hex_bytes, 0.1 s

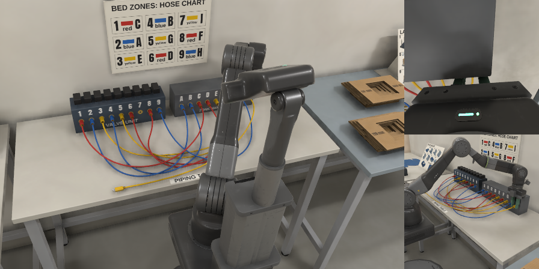R 270 941 1390, 0 100 0, 95 0 33, 25. Base. Camera 1006, 4 65 76, 100 -6 0

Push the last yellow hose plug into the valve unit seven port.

7E07FC7BB800800800C65800800800
